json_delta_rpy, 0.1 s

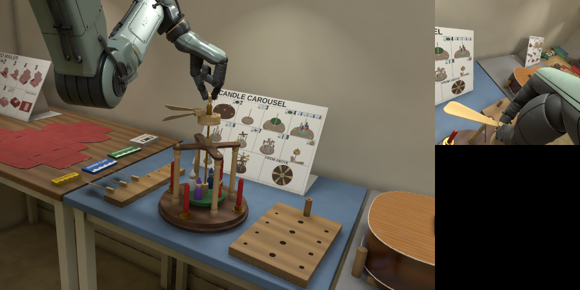R 644 56 330, 11 -4 -99, 41 -91 8, 0, tips 20 45 149, 23 66 150, 8 54 75, -13 51 67. Base. Camera -186 -415 527, 83 44 -34, 49 -87 7

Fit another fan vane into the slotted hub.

{"arm": {"position": {"x": -0.2, "y": -0.1, "z": -2.6}, "rotation": {"roll": 0.2, "pitch": -0.5, "yaw": 0.0}}}
